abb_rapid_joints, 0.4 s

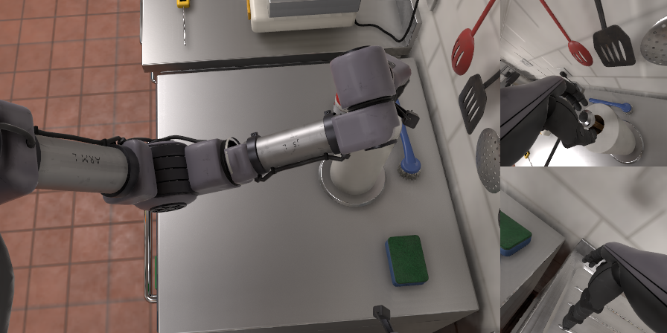R joints 41 -18 27 147 35 -151, 621 45 984, 0 0 -100, 100 0 0, 96, tips 15 -12 123, 26 105 124, 5 106 125, -16 106 122, -40 102 103. L joints 25 14 89 -13 -88 44, 572 439 1204, 1 -1 -100, -65 -76 0, 47, tips 15 -16 124, 23 -78 125, 5 -77 125, -11 -40 66, -27 -38 59. Torso joints 737. Camera 315 -24 1983, 3 43 -90, 100 -8 -1
T_ROB_R: MoveAbsJ [40.9,-18.3,26.6,147.2,35.2,-150.9], vmax, fine, tool0;
T_ROB_R: g_MoveTo 96.0;
T_ROB_R: Set_thumb [15.0,-12.0,123.1];
T_ROB_R: Set_index [25.9,105.4,124.4];
T_ROB_R: Set_middle [5.0,106.3,125.3];
T_ROB_R: Set_ring [-16.1,106.2,121.7];
T_ROB_R: Set_little [-39.7,102.0,103.2];
T_ROB_L: MoveAbsJ [25.4,14.2,89.2,-12.6,-88.5,44.3], vmax, fine, tool0;
T_ROB_L: g_MoveTo 46.5;
T_ROB_L: Set_thumb [15.1,-15.9,123.9];
T_ROB_L: Set_index [23.3,-77.5,125.3];
T_ROB_L: Set_middle [5.0,-77.5,125.4];
T_ROB_L: Set_ring [-11.3,-39.8,65.9];
T_ROB_L: Set_little [-27.0,-37.6,59.1];
Set_torso [737.3];

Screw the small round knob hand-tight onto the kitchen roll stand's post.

T_ROB_R: MoveAbsJ [40.8,-18.3,26.7,147.2,35.3,-151.0], vmax, fine, tool0;
T_ROB_L: MoveAbsJ [37.9,7.4,67.4,-32.2,-103.5,81.8], vmax, fine, tool0;
T_ROB_L: g_MoveTo 36.1;
T_ROB_L: Set_thumb [15.2,-20.9,124.0];
T_ROB_L: Set_index [23.1,-70.7,125.3];
T_ROB_L: Set_middle [5.0,-70.6,125.4];
T_ROB_L: Set_ring [-11.5,-40.4,65.5];
T_ROB_L: Set_little [-27.4,-37.7,58.8];
